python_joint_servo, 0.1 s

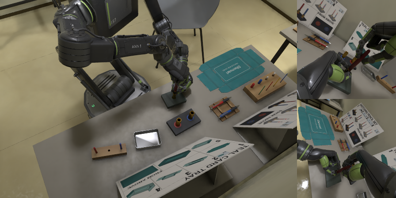R joints 118 34 -122 116 67 -49 73, 481 -81 883, 0 0 -100, 94 34 0, 5, tips 15 36 124, 24 57 125, 6 54 126, -10 43 56, -22 42 51. L joints 18 14 -35 103 44 -35 58, 484 -77 808, 1 -95 -31, -100 0 -1, 1, tips 16 -34 124, 16 -56 125, 6 -44 66, -10 -42 59, -21 -41 53. Torso joints 311. Base. Camera 714 -633 1640, -31 45 -84, 80 60 3
right.servo_j([2.065, 0.594, -2.132, 2.026, 1.161, -0.861, 1.282])
right.gripper.move(0.005)
right.move_thumb(0.015, 0.036, 0.124)
right.move_index(0.024, 0.057, 0.125)
right.move_middle(0.006, 0.054, 0.126)
right.move_ring(-0.010, 0.043, 0.056)
right.move_little(-0.022, 0.042, 0.051)
left.servo_j([0.314, 0.240, -0.606, 1.791, 0.766, -0.616, 1.006])
left.gripper.move(0.001)
left.move_thumb(0.016, -0.034, 0.124)
left.move_index(0.016, -0.056, 0.125)
left.move_middle(0.006, -0.044, 0.066)
left.move_ring(-0.010, -0.042, 0.059)
left.move_little(-0.021, -0.041, 0.053)
torso.move(0.311)
base.move(0.000, 0.000, 0.000)

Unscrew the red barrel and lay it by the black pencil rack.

right.servo_j([2.077, 0.600, -2.126, 2.026, 1.182, -0.864, 1.266])
right.gripper.move(0.000)
right.move_thumb(0.015, 0.048, 0.120)
right.move_index(0.023, 0.049, 0.122)
right.move_middle(0.006, 0.050, 0.124)
right.move_ring(-0.011, 0.042, 0.056)
left.servo_j([0.315, 0.236, -0.603, 1.795, 0.758, -0.625, 1.012])
left.gripper.move(0.000)
left.move_thumb(0.016, -0.041, 0.122)
left.move_index(0.017, -0.051, 0.124)
left.move_middle(0.006, -0.044, 0.067)
left.move_little(-0.021, -0.040, 0.053)
